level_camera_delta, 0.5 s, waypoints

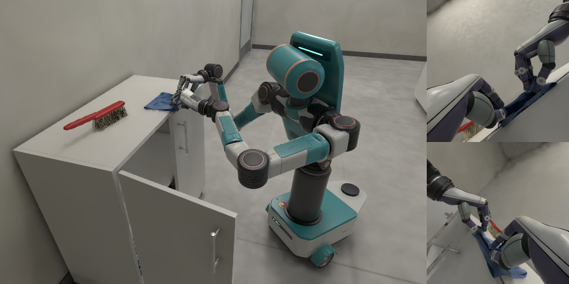R -142 522 1200, -50 72 -48, -52 -69 -50, 0, tips 15 39 122, 22 54 121, 4 51 120, -12 48 119, -28 50 106. L -163 518 1117, -75 53 39, 47 85 -25, 0, tips 15 -37 123, 21 -52 119, 5 -51 120, -13 -55 120, -28 -57 108. Camera 1350, 0 54 84, 100 0 0

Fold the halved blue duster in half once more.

R473458505496523504501t500501500i500499501m500499500r500500500l500501500 L472460506496502493500t501497499i500503499m500501500r500500500l500499500
